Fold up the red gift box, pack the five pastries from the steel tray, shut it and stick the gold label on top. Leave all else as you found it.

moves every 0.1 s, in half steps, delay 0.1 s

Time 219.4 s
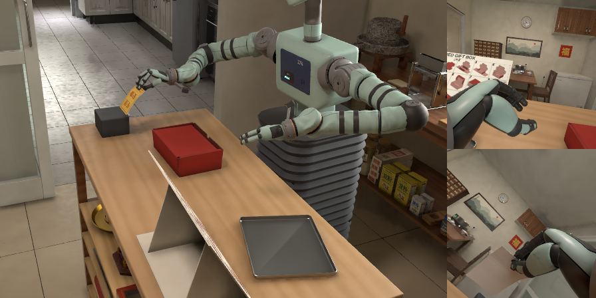C527 R432669697426558465448418475000t513533604i519542605m503543605e490664792 L526669597426553542559521578027t513481605i518441605m503441605e644641588

R562496446498498501500e497536451
R563498448e500536448
R563498448e502536442
R563498448500498500500
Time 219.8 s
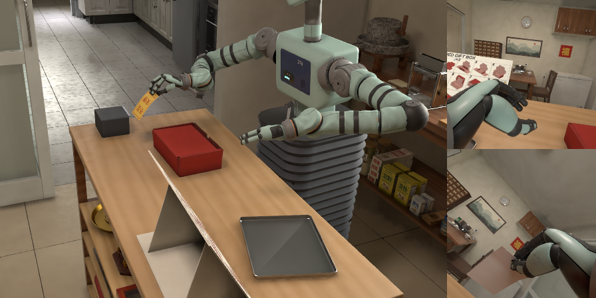C527 R446670685426557465448418475000t513533604i519542605m503543605e489672781 L526669597426553542559521578027t513481605i518441605m503441605e644641588

R563498448
R563498448
R563498448e512528433
R562496450500498500500t502509497e514522432
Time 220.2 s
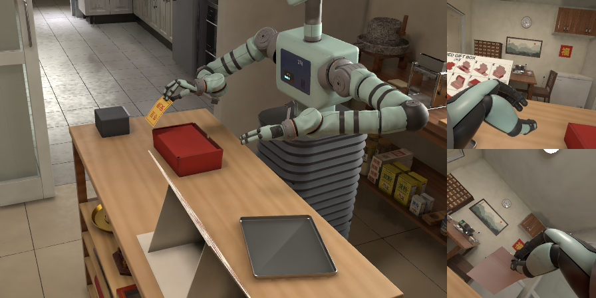C527 R460670672426558464448418475000t513533604i519542605m503543605e492681766 L526669597426553542559521578027t513481605i518441605m503441605e644641588

R562498450e521522434
R560502451e523520436
R547520464
R531534477500498500500
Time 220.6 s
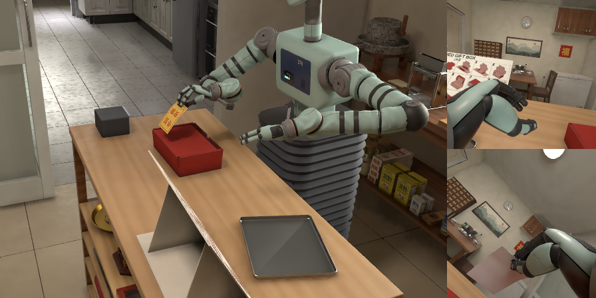C527 R473670661427558464448418474000t513533604i519542605m503543605e496686751 L526669597426553542559521578027t513481605i518441605m503441605e644641588

R514522491
R504506501
hold
hold
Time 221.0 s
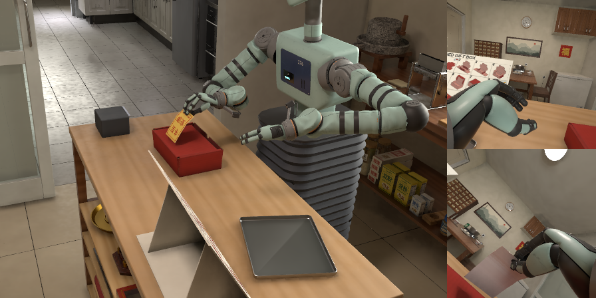C527 R477675657427558463449418474000t513533604i519542605m503543605e499688748 L526669597426553542559521578027t513481605i518441605m503441605e644641588

hold
hold
R499496504
hold
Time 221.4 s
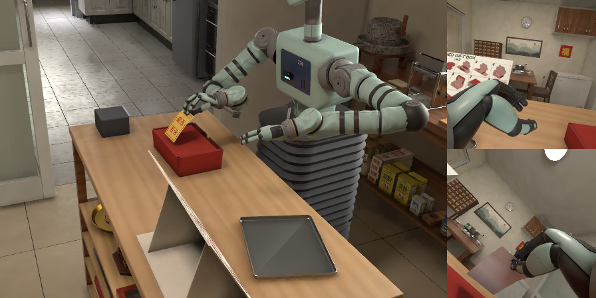C527 R478675657427558463449418474000t513533604i519542605m503543605e499688748 L526669597426553542559521578027t513481605i518441605m503441605e644641588

hold
hold
R503514503t503513495i498491496m501496498
R503530503501500497500t503517493i498489495m501494497
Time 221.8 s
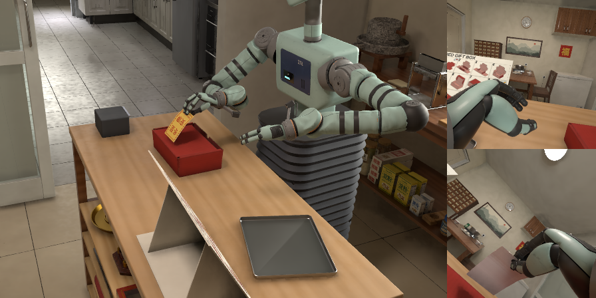C527 R477676657427558463449418474000t513533604i518542605m503543605e499688749 L526669597426553542559521578027t513481605i518441605m503441605e644641588

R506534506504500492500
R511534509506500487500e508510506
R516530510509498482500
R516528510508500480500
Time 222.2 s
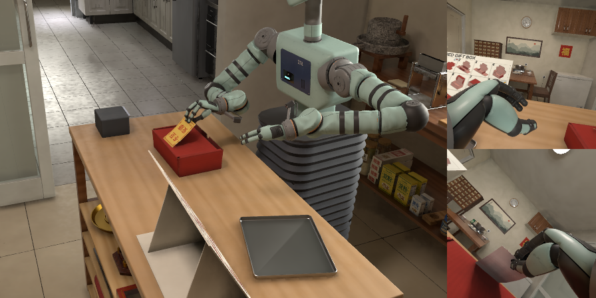C527 R479684658431564465443423471000t513534604i519541605m504543605e501691750 L526669597426553542559521578027t513481605i518441605m503441605e644641588

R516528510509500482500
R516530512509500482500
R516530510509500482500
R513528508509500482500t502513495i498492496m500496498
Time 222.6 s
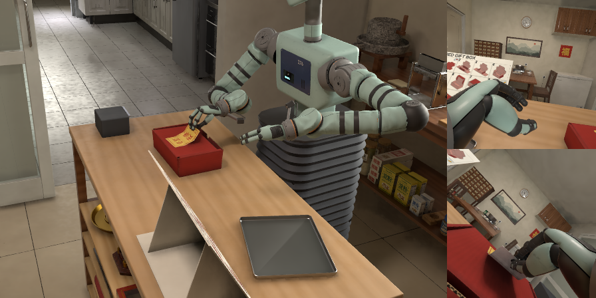C527 R483692660441575470433434466000t513534604i519541605m504543605e505695751 L526669597426553542559521578027t513481605i518441605m503441605e644641588

R506516506t501504499i499497499m500499500
Rt500499500i500501500m500501500
R501500502t500499500i500501500
Rt500498500i500502500m500502500
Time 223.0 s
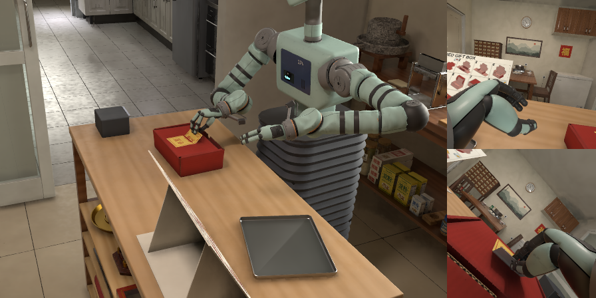C527 R484695661446580473429440464000t513532605i519542605m504544605e507697751 L526669597426553542559521578027t513481605i518441605m503441605e644641588

Rt500498500i500503500m500503500
Rt500494500i501508500m500507500
Rt500491500i500509500m500508500
Rt500491500
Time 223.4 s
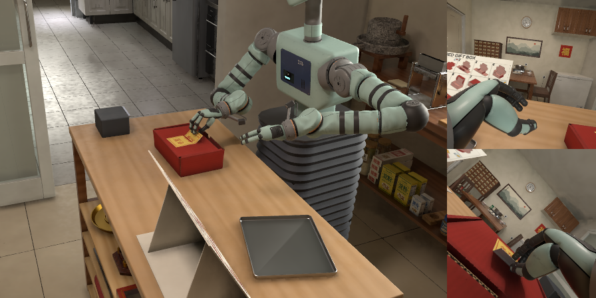C527 R484695661446580473429440464007t513529604i519547605m504549605e507697751 L526669597426553542559521578027t513481605i518441605m503441605e644641588

Ri499504500
R504496505499500498500t500494499i499503500m500503500
R514492510504500492500t500492499i499506500m500506500e504502494
R523490513506500487500i499504500m500504500
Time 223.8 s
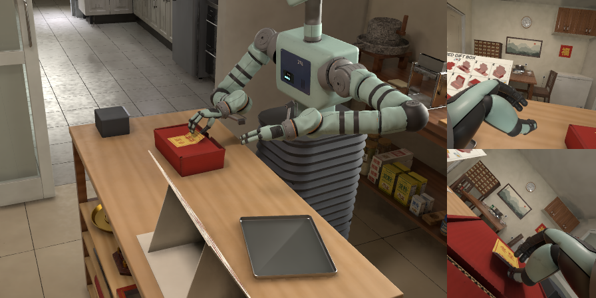C527 R485695661447581473428441463021t513520604i518554605m504554605e507697751 L526669597426553542559521578027t513481605i518441605m503441605e644641588

R526488515508500485500t500489499i500508500m500508500
R523488513510500484500t500492500i500505500m500505500
R513486508509500482500t500488499i500509500m500509500
R498482501510500478500t500492500m500506500
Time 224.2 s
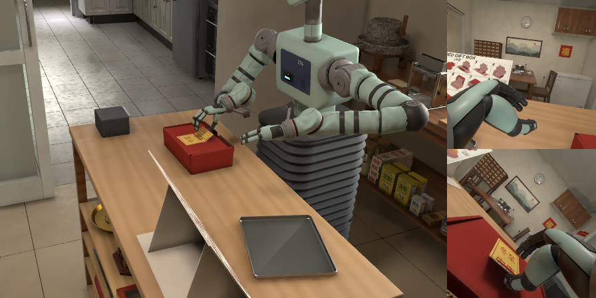C527 R490694664458588478422452460039t513510603i518561605m504562605e512700749 L526669597426553542559521578027t513481605i518441605m503441605e644641588

R491480497512502477500t500488499i500510500m500510500
R488480495513502477500t500492500i500507500m500506500e512492452
R485482494513500477500t500488499i500510500m500510500e498484456
R479486492512500477500t500494500i500505500m500505500e486476463
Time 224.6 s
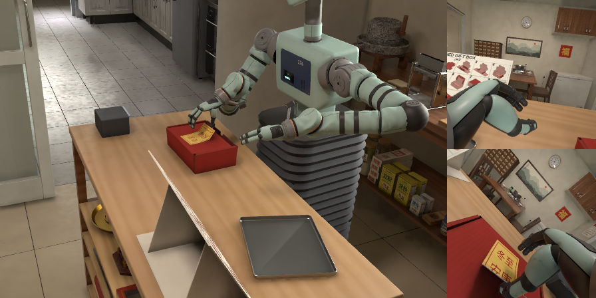C527 R488690663474596487415471457061t513498603i518572605m504572605e516700740 L526669597426553542559521578027t513481605i518441605m503441605e644641588

R466494486510500478500t500492499i500508500m500509500e464464474
R453502478508500480500t500496500i500504500m500505500e443450487
R446506476509500482500t500493499i500509500m500509500e435440494
R447506479508500485500t500493498i500508499m500510500e447446492
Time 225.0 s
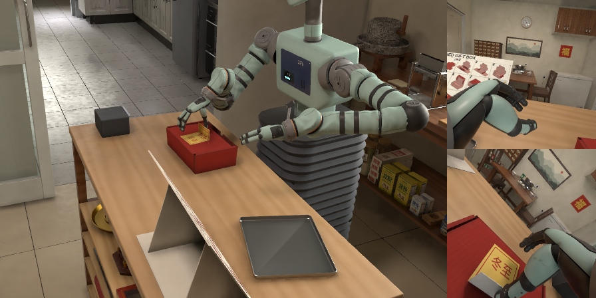C527 R480691658490599495412489455079t514489603i518580605m504581605e508692734 L526669597426553542559521578027t513481605i518441605m503441605e644641588

R467500490503500491500t500496498i500507499e473468494
Rt499499499i500503499
R501496502t499502500
Rt500503501
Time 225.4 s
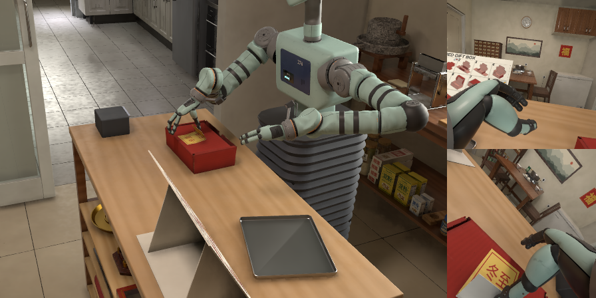C527 R475691656496600498411496454081t513484601i518588605m504590605e502685733 L526669597426553542559521578027t513481605i518441605m503441605e644641588

Rt499505502
Rt498505502
Rt499505501
Rt501504501
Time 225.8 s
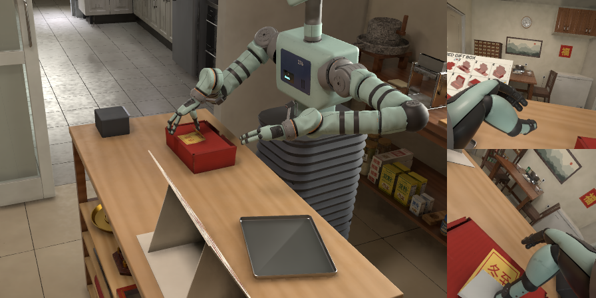C527 R475692656496600498411496454081t513489603i518589604m504590605e502685733 L526669597426553542559521578027t513481605i518441605m503441605e644641588

Rt502503500
hold
Rt501502500
Rt501502500
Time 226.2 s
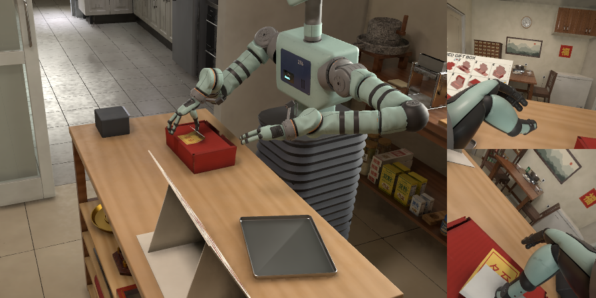C527 R475691656496600498411496454081t514493603i518589604m504590605e502685733 L526669597426553542559521578027t513481605i518441605m503441605e644641588

hold
Rt500502501
hold
Rt501502500
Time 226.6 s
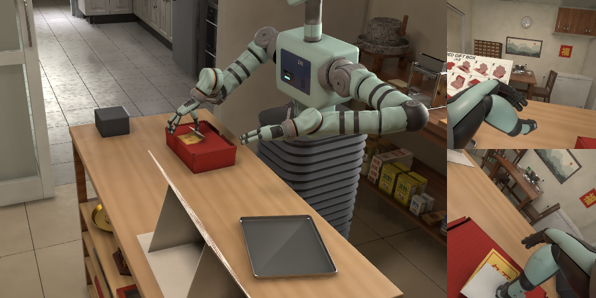C527 R475691656496600498411496454081t514495603i518589604m504590605e502685733 L526669597426553542559521578027t513481605i518441605m503441605e644641588

Rt501501500
Rt501500499
Rt500498499
hold
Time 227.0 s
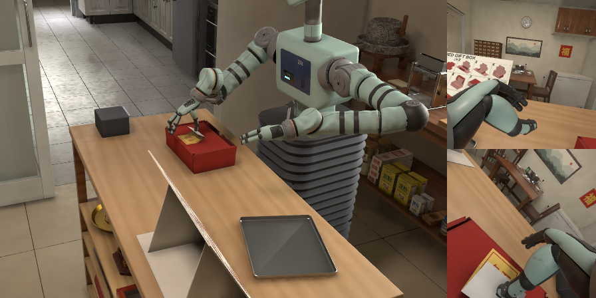C527 R475691656496600498411496454081t514496603i518589604m504590605e502685733 L526669597426553542559521578027t513481605i518441605m503441605e644641588

hold
hold
hold
Rt501499500
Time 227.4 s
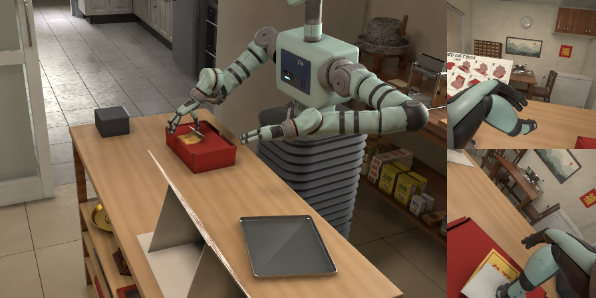C527 R475691656496600498411496454081t514494603i518589604m504590605e502685733 L526669597426553542559521578027t513481605i518441605m503441605e644641588

hold
hold
hold
hold
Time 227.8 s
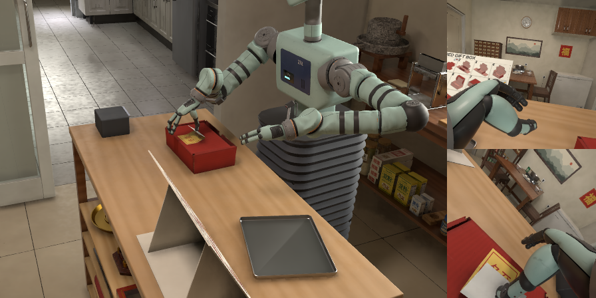C527 R475691656496600498411496454081t514494603i518589604m504590605e502685733 L526669597426553542559521578027t513481605i518441605m503441605e644641588

hold
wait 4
Rt500500499
hold
hold
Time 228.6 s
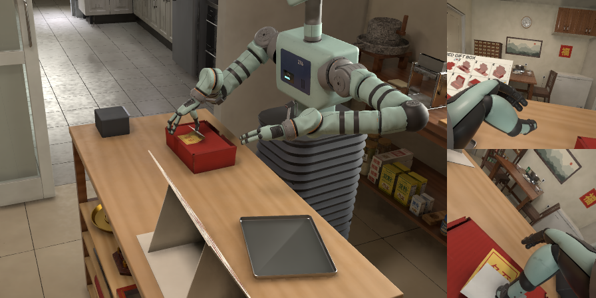C527 R475691656496600498411496454081t514494602i518589604m504590605e502685733 L526669597426553542559521578027t513481605i518441605m503441605e644641588

hold
Rt500500501
hold
hold
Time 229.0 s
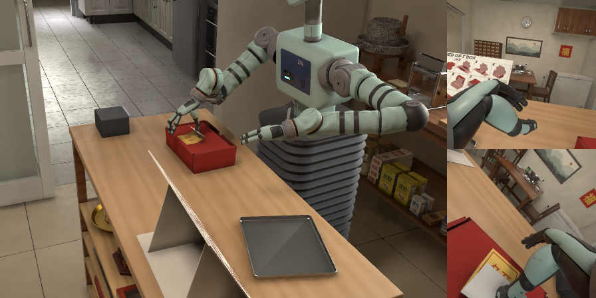C527 R475691656496600498411496454081t514493602i518589604m504590605e502685733 L526669597426553542559521578027t513481605i518441605m503441605e644641588

hold
hold
hold
hold
hold
hold
hold
hold
hold
hold
hold
hold
hold
hold
hold
Rt499500500
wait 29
Rt499500500
hold
hold
hold
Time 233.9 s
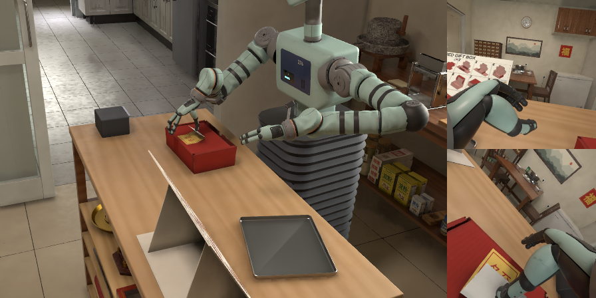C527 R475691656496600498411496455081t514493603i518589604m504590605e502685733 L526669597426553542559521578027t513481605i518441605m503441605e644641588

hold
hold
hold
hold
Rt498500500
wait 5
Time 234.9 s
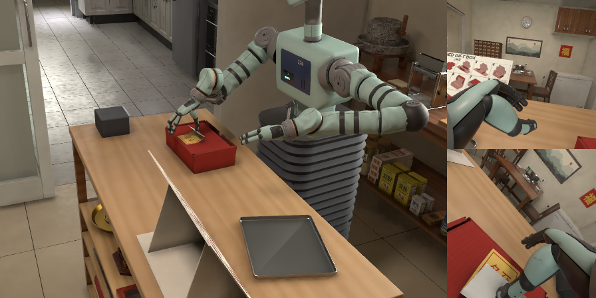C527 R475691656496600498411496455081t513494603i518589604m504590605e502685733 L526669597426553542559521578027t513481605i518441605m503441605e644641588

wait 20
R513496508499498496500t499502500i500497501m500496500e494498506
R526496515497498490500t498508503m500497500e490498514
R533498519496498489500t500506502i500496501m500495500e500508513
R537502522496498489500t500503501i500492500m500493500e512518511
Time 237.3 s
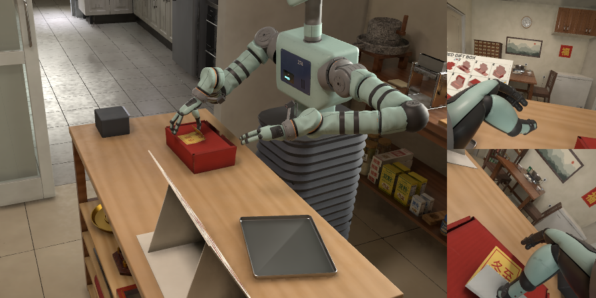C527 R477691657499600497411498454079t512496604i518587605m504587605e501685734 L526669597426553542559521578027t513481605i518441605m503441605e644641588

R535508522498500488500t501498500i500489500m500488500
R532512521499502490500t500501500i500501500m500501500
R528516516500500487500t500508500i500501501m500503500e504510513
R521516512503500482500t501510501i500500501m500503500e488496514
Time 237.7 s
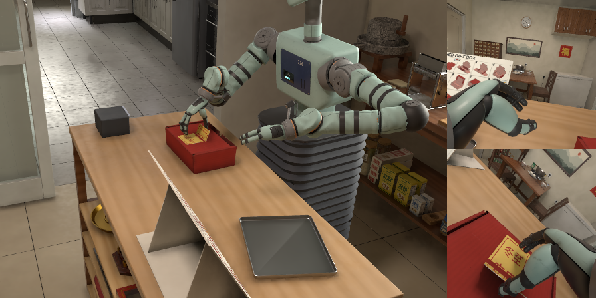C527 R485693661508600495411504454068t512498605i518578606m504579605e504690737 L526669597426553542559521578027t513481605i518441605m503441605e644641588

R511512509505500484500t501513501i499493502m500498501e489492506
R504510505506500487500t502512500i499494501m500497500
R503508501507500489500t501513499i500492500m500495500
R503512501505500490500
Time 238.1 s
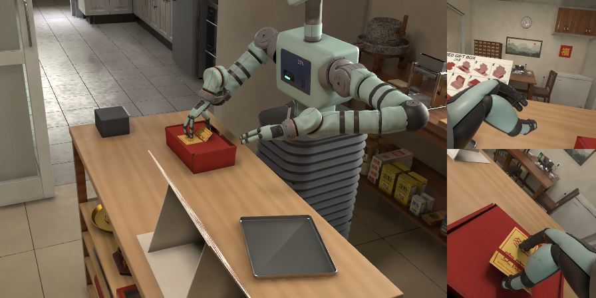C527 R489696663518598498413515454060t512507606i517576608m504583605e503689738 L526669597426553542559521578027t513481605i518441605m503441605e644641588

Rt501510499i500495499m500491501
R501512502503500495500t501511498i500495498m500489501
Rt501511498i500495499m500488501
Rt501514497i500493498m500486500
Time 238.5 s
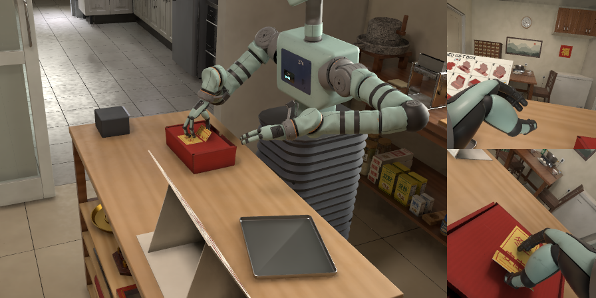C527 R489696663521598500413519454047t513514605i517568606m504580604e502688737 L526669597426553542559521578027t513481605i518441605m503441605e644641588

Rt501513498i500493499m500491501
R502506506500502500500t501506500i500498500m500496501
R504504507499502503500t500497501i500504500
R506502506t500484501i500513500m499508501
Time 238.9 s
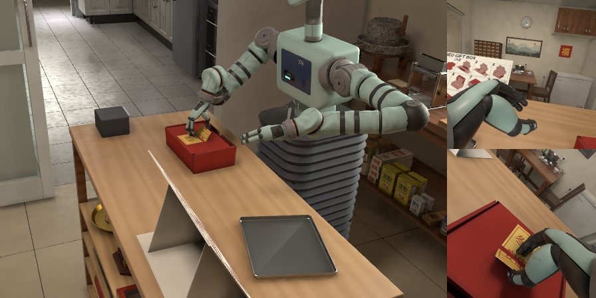C527 R490697663522598500413519454030t513521603i517561605m504566604e503689738 L526669597426553542559521578027t513481605i518441605m503441605e644641588

R509500508498500501500t500491501i500504500m499500501
R511500509t500486500i500507500m499506501
R511498509498500501500t500492500i501502500m500503502
R511498507t500487499i501509500m500510502
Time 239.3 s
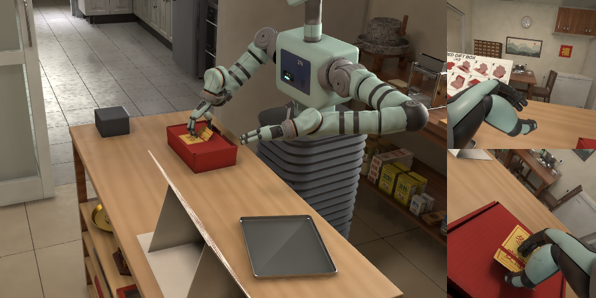C527 R491697664520598498413517454041t513513605i517567605m503566604e503690739 L526669597426553542559521578027t513481605i518441605m503441605e644641588

R508500506t500498500i500503500m500506501
R508502506t500496500i500506500m500511501
R508502506t500493500i500509500m500517500
Rt500487500i500511501m500523499
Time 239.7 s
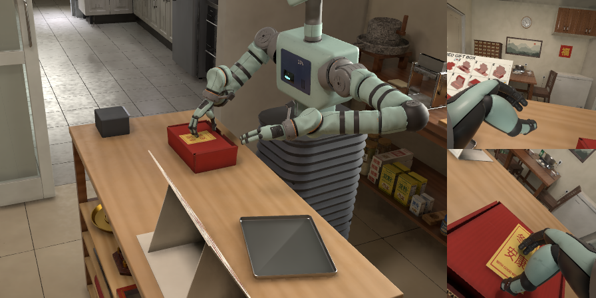C527 R493696665519598498413516454057t513504604i518574605m503573605e504690739 L526669597426553542559521578027t513481605i518441605m503441605e644641588

Rt500488499i500508500m500525498
Rt500493499i500506499m500525497
Ri500504499m500521496
hold
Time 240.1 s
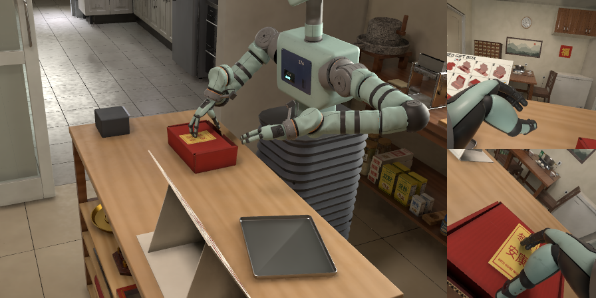C527 R494696665519598497412515454081t513490604i518585605m503589605e504690739 L526669597426553542559522578027t513481605i518441605m503441605e644641588

R496504501501500497500
R494494500501500502500t500499500i500501500m500504499
R490484495501500508500m500500501
R484488488500500519500m500490503
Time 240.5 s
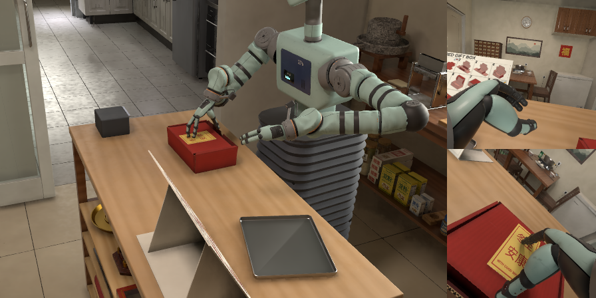C527 R493696665517598498412514454081t513490603i518589604m504604602e504690739 L526669597426553542559521578027t513481605i518441605m503441605e644641588

R480500485500500525500m500488503
R482508489500500525500m500490502
R485512492500500521500m500495501
R492514496
